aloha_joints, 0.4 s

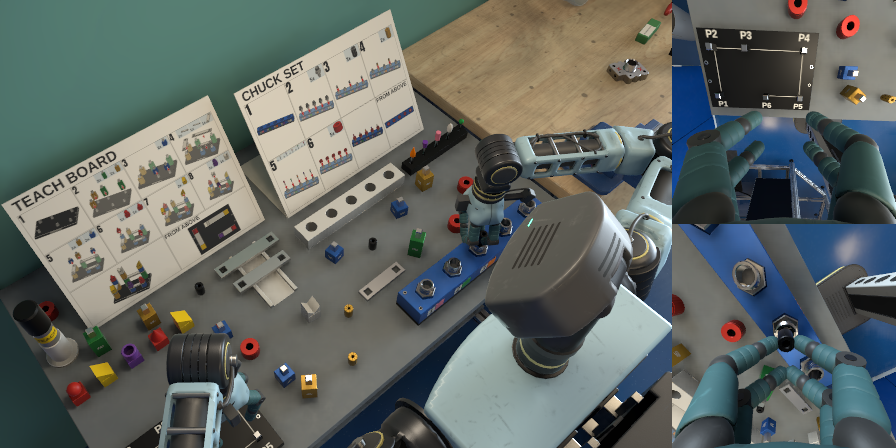R joints 77 80 -78 139 88 -91 -89, 329 -258 106, 0 0 -100, -84 54 0, 12, tips 18 -12 130, 19 17 130, -19 8 129, -19 -3 129. L joints 34 108 -21 138 -70 89 -49, 305 330 191, 0 0 -100, 3 -100 0, 44, tips 19 30 131, 19 -30 131, -19 -30 131, -19 30 131. Torso joints 725. Base. Camera -24 393 1119, 44 -37 -82, -64 -77 0
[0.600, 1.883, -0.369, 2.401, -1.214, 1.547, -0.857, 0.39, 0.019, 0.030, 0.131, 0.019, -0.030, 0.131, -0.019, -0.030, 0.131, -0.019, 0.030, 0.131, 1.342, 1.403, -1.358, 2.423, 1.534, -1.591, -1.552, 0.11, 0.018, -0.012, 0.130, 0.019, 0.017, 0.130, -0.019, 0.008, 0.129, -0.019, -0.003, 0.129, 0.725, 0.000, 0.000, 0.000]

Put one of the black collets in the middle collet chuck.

[0.599, 1.882, -0.368, 2.401, -1.215, 1.547, -0.856, 0.40, 0.019, 0.030, 0.131, 0.019, -0.030, 0.131, -0.019, -0.030, 0.131, -0.019, 0.030, 0.131, 1.303, 1.403, -1.385, 2.420, 1.480, -1.552, -1.554, 0.00, 0.019, -0.004, 0.127, 0.019, 0.001, 0.124, -0.019, -0.004, 0.124, -0.019, 0.008, 0.123, 0.725, 0.000, 0.000, 0.000]
